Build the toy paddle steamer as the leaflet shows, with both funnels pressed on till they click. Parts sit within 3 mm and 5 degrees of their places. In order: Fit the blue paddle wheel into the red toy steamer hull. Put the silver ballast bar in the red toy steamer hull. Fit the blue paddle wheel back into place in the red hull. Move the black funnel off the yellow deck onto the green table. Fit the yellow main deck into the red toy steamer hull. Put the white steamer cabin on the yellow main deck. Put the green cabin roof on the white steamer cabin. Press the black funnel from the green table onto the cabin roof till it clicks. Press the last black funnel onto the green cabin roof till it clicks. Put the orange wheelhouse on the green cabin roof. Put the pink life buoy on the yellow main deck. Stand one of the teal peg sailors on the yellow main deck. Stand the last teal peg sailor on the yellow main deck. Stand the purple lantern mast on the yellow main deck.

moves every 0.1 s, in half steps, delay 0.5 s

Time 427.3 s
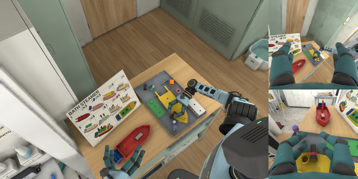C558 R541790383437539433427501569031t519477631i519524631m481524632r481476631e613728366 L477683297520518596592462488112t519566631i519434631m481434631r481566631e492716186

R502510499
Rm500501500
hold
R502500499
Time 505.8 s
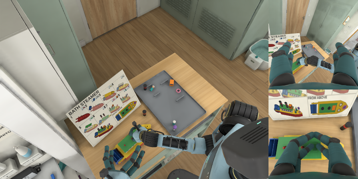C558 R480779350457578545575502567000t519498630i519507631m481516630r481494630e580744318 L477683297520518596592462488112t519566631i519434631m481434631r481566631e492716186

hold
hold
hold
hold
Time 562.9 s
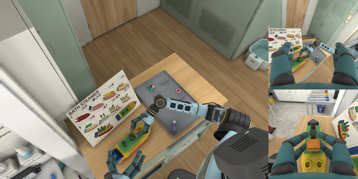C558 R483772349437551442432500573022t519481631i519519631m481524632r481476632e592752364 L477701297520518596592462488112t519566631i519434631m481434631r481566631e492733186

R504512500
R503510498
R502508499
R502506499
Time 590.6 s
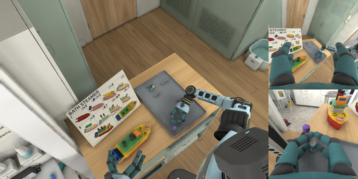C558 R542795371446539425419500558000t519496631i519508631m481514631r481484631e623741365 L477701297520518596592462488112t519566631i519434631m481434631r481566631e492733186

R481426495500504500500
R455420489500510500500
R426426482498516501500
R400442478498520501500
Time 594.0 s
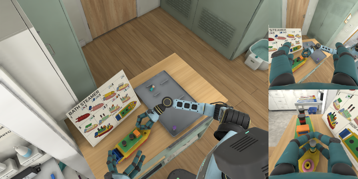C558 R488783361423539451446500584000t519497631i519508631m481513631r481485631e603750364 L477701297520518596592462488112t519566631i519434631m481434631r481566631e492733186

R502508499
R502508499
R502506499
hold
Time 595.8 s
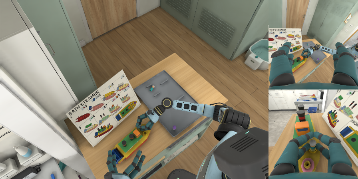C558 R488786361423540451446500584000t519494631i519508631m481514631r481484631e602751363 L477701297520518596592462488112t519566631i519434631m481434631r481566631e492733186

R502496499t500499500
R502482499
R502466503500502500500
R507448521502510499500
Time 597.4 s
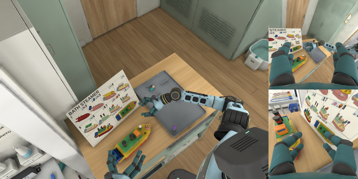C558 R495776387414548484481500598056t519464631i519536631m481536631r481464631e614743369 L477701297520518596592462488112t519566631i519434631m481434631r481566631e492733186

R530520605499548489500
R530522605498548488500
R529522603496548489500
R527522593497544490500
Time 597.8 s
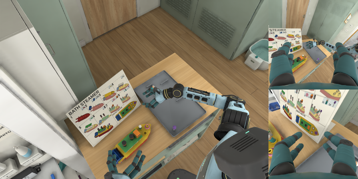C558 R500779405416554507508500600056t519464631i519536631m481536631r481464631e615742369 L477701297520518596592462488112t519566631i519434631m481434631r481566631e492733186

R524524578497538490500
R519522563498530492500
R515520547497522495500
R510516529498514497500
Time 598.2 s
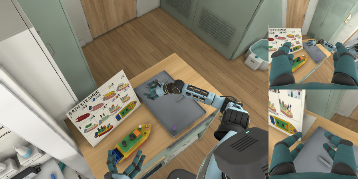C558 R505782424424559528534500594057t519464631i519536631m481536631r481464631e612744369 L477701297520518596592462488112t519566631i519434631m481434631r481566631e492733186

R506512515
R503506505502504499500
hold
hold
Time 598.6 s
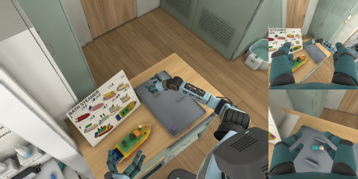C558 R508786437434563541553500585057t519464631i519536631m481536631r481464631e606747368 L477701297520518596592462488112t519566631i519434631m481434631r481566631e492733186

hold
hold
hold
R501502497
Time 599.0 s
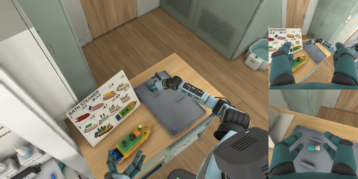C558 R509788440437564544557500582057t519464631i519536631m481536631r481464631e603748368 L477701297520518596592462488112t519566631i519434631m481434631r481566631e492733186

R502506499
R500510500
R500512500
R500512500
R502514499
R502514499
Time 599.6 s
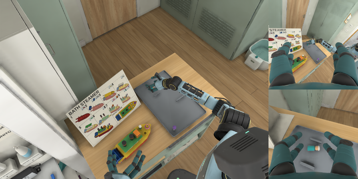C558 R509788440437564544557500582057t519464631i519536631m481536631r481464631e603748368 L477701297520518596592462488112t519566631i519434631m481434631r481566631e492733186

R502514499500498500500
R502512499
R502512499
R502512499
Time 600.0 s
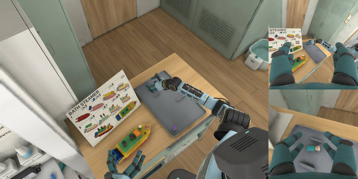C558 R509790441437564544557500582057t519464631i519536631m481536631r481464631e602748368 L477701297520518596592462488112t519566631i519434631m481434631r481566631e492733186

R502512499
R502512499
R499512498
R501514497
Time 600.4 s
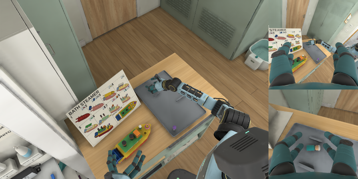C558 R509793441436564543556500583057t519464631i519536631m481536631r481464631e602749367 L477701297520518596592462488112t519566631i519434631m481434631r481566631e492733186

R501514497
R502512499
R502512499
R502510499
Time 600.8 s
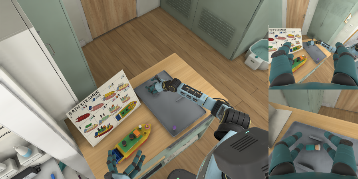C558 R509795441436564543556500583057t519464631i519536631m481536631r481464631e601749367 L477701297520518596592462488112t519566631i519434631m481434631r481566631e492733186

R502510499
R502498499
hold
hold
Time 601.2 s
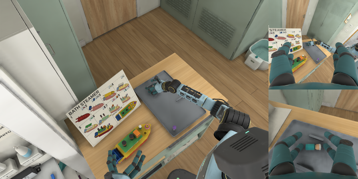C558 R509798441436564543556500583057t519464631i519536631m481536631r481464631e601749367 L477701297520518596592462488112t519566631i519434631m481434631r481566631e492733186

hold
hold
hold
Rt500506500i500494500m500494500r500506500
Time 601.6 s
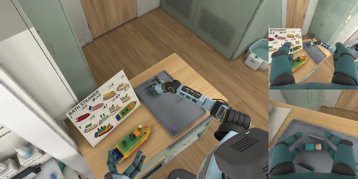C558 R509798441436564543556500583057t519464631i519536631m481536631r481464631e600749367 L477701297520518596592462488112t519566631i519434631m481434631r481566631e492733186

Rt500512500i500488500m500488500r500512500
Rt500512500i500488500m500488500r500512500
R501498497t500501500i500498500m500498500r500502500
Rt500502499i500495498m500494499r500506499
Rt500505498i500491497m500489497r500511497
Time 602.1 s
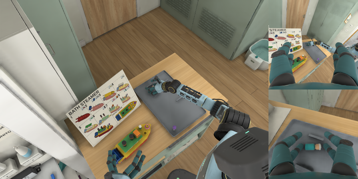C558 R509798441436564543556500583056t519464631i519536631m481536631r481463631e600749367 L477701297520518596592462488112t519566631i519434631m481434631r481566631e492733186

R502498499t500508498i500487496m500485496r500515496
hold
hold
Ri500498500
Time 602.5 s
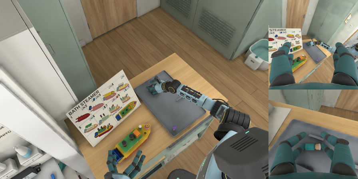C558 R509798441436564543556500583037t519473631i519527631m481529631r481470631e600749367 L477701297520518596592462488112t519566631i519434631m481434631r481566631e492733186

hold
hold
hold
hold
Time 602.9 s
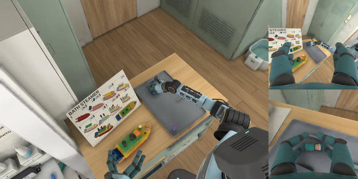C558 R509798441436564543556500583018t519481629i519515628m481528631r481472631e600749367 L477701297520518596592462488112t519566631i519434631m481434631r481566631e492733186

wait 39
R502488499
R502474496500502500500
R506456490500506500500
R510442481500510500500
R522450462500520500500
R533466445500532500500
R541484431500540500500
R545492429500544500500
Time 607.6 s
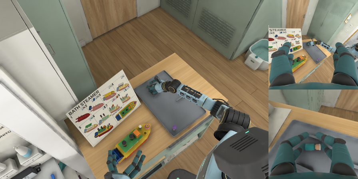C558 R509797441436564544557500582017t519481629i519514628m481528631r481472631e601749367 L477701297520518596592462488112t519566631i519434631m481434631r481566631e492733186

R546496428500546500500
R546498428502546499500e488532390
R545500426502546499500
R545502429502544499500
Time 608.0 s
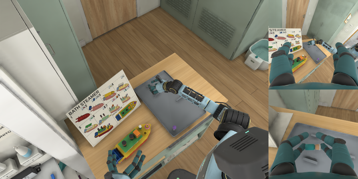C558 R512789436441564549564500577017t519481629i519514628m481528631r481472631e604752361 L477701297520518596592462488112t519566631i519434631m481434631r481566631e492733186

R542510432500542500500
R538520437500538500500
R527534455500528500500
R516540472500518500500e490498458
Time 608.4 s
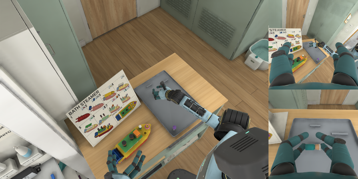C558 R520788424455564562581500558017t519481629i519514628m481528631r481472631e604759342 L477701297520518596592462488112t519566631i519434631m481434631r481566631e492733186

R507536487e495500482
R504524495
hold
hold
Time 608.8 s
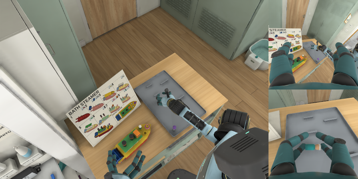C558 R527789413471564571593500537017t519481629i519514628m481528631r481472631e601762325 L477701297520518596592462488112t519566631i519434631m481434631r481566631e492733186

hold
R502500499
hold
hold
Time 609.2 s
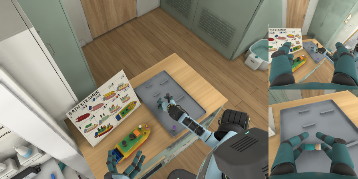C558 R529795410477564573595500530017t519481629i519514628m481528631r481472631e600761320 L477701297520518596592462488112t519566631i519434631m481434631r481566631e492733186

hold
R502502499
R502506499
R502508499
R500508500
R500506500
R502506499
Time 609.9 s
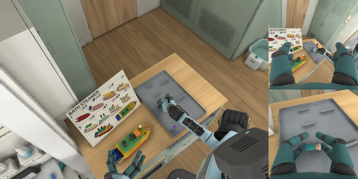C558 R529796410477564573595500530017t519481629i519514628m481528631r481472631e600761319 L477701297520518596592462488112t519566631i519434631m481434631r481566631e492733186

R503506501
R503506501
R503506501
R502506499
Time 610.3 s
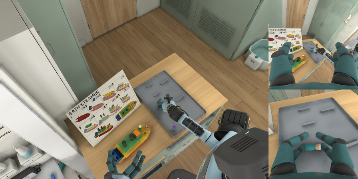C558 R529797409477564573595500530017t519481629i519514628m481528631r481472631e600761319 L477701297520518596592462488112t519566631i519434631m481434631r481566631e492733186

R502508499
R502500499
hold
hold
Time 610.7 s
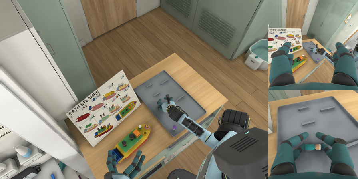C558 R529798410477564573595500530017t519481629i519514628m481528631r481472631e600761319 L477701297520518596592462488112t519566631i519434631m481434631r481566631e492733186

hold
hold
hold
hold
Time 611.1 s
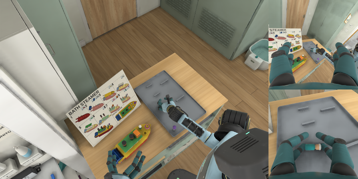C558 R529798409477564573595500530017t519481629i519514628m481528631r481472631e600761319 L477701297520518596592462488112t519566631i519434631m481434631r481566631e492733186

Rt500496501i500506501m500492498r500508498
Rt500488502i500516503m500502500r500498500
Rt500483502i500522503m500509500r500492500
Rt500486501i500518502m500510500r500491500
Rm500510500r500491500
Rm500507500r500493500
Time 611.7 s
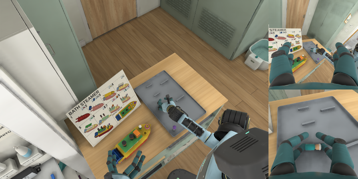C558 R529798409477564573595500530017t519481629i519514628m481528631r481472631e600761319 L477701297520518596592462488112t519566631i519434631m481434631r481566631e492733186

Rm500505500r500495500
R503496501
R503484501r500499501
R503470501502498499500m500499500r500502500
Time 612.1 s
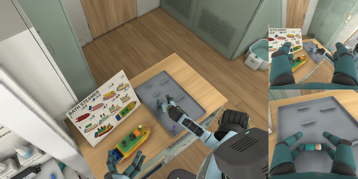C558 R529798409477564573595500530054t519464631i519534631m481535631r481465631e600761319 L477701297520518596592462488112t519566631i519434631m481434631r481566631e492733186

R502458499503490501500m500497500r500503500
R503454498505478502500
R503462498506468503500
R504470500509460504500e580480540
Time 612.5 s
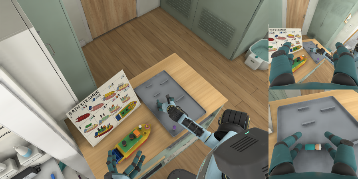C558 R529798409477564573595500530058t519463631i519537631m481541631r481459631e600761319 L477701297520518596592462488112t519566631i519434631m481434631r481566631e492733186

R504480500510456506500e588472549
R504488500510454506500e592464556
R504492500508454507500e588458563
R503494498508454509500e586450571
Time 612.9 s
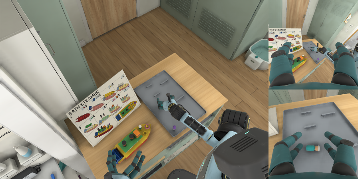C558 R529792409472563573593500537058t519463631i519537631m481539631r481462631e602761320 L477701297520518596592462488112t519566631i519434631m481434631r481566631e492733186

R503496498508454509500
R505496497508454509500
R506496499505454509500
R505498502505454509500
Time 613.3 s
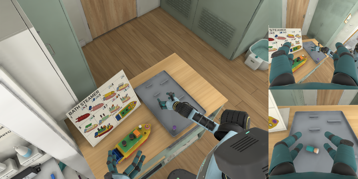C558 R529788409453558567581499558059t519462631i519537631m481538631r481462631e616757327 L477701297520518596592462488112t519566631i519434631m481434631r481566631e492733186

R504498502506454510500
R504498502506454510500
R504498500504454511500
R504498500503454510500
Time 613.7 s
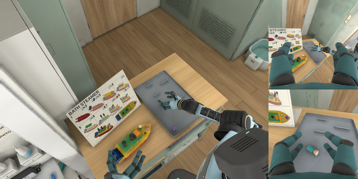C558 R529787408434552554563499578059t519462631i519537631m481538631r481462631e629748339 L477701297520518596592462488112t519566631i519434631m481434631r481566631e492733186

R502498499503454510500
R502498499503454510500
R500498500501454511500
R501498497500454512500
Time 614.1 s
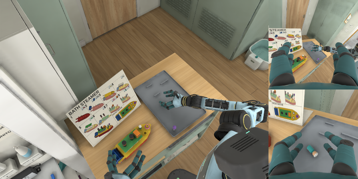C558 R529787408419547536540499592059t519462631i519537631m481538631r481462631e637733357 L477701297520518596592462488112t519566631i519434631m481434631r481566631e492733186

R500498500500454512500
R503498501500456512500
R504500502500460509500
R504502500499464507500
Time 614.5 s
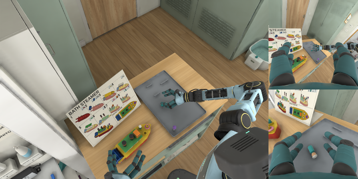C558 R529787408410541514515499599059t519462631i519537631m481538631r481462631e633716375 L477701297520518596592462488112t519566631i519434631m481434631r481566631e492733186

R503506498498472505500
R501510497498478504500
R500510496498486501500
R498508497500492500500
